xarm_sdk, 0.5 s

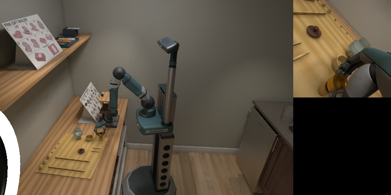R 456 -40 83, 0 0 -100, 99 -14 0, 31, tips 15 23 124, 25 69 125, 6 70 125. Base. Camera 416 1514 1252, -20 -86 -47, -98 20 4
arm.set_servo_cartesian([456.0, -40.2, 82.7, 179.9, -0.1, 81.9])
arm.set_gripper_position(276)
arm.move_thumb(15.0, 23.1, 124.0)
arm.move_index(24.6, 68.6, 125.3)
arm.move_middle(6.4, 70.2, 124.8)
base.move(0.0, 0.0, 0.0)

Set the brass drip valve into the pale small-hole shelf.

arm.set_servo_cartesian([453.9, -45.1, 186.9, 179.9, -0.1, 80.9])
arm.set_gripper_position(144)
arm.move_thumb(16.2, 41.4, 119.3)
arm.move_index(22.9, 57.8, 122.7)
arm.move_middle(5.5, 60.6, 121.9)
